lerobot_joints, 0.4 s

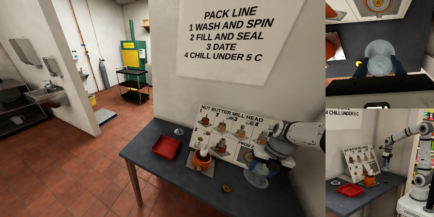R joints 9 2 120 0 58 -9, 441 -58 132, 0 0 -100, 1 -100 0, 54. Torso joints 433. Base. Camera 3 192 609, 76 40 -51, 47 -89 0
{"j1.pos": 8.8, "j2.pos": 2.3, "j3.pos": 120.1, "j4.pos": 0.3, "j5.pos": 57.9, "j6.pos": -9.3, "grip.pos": 49, "t1.pos": 432.9, "forward.pos": 0.0, "left.pos": 0.0, "turn_left.pos": 0.0}

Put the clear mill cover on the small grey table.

{"j1.pos": 11.0, "j2.pos": 6.3, "j3.pos": 124.6, "j4.pos": 0.1, "j5.pos": 49.3, "j6.pos": -11.3, "grip.pos": 43, "t1.pos": 433.0, "forward.pos": 0.0, "left.pos": 0.0, "turn_left.pos": 0.0}
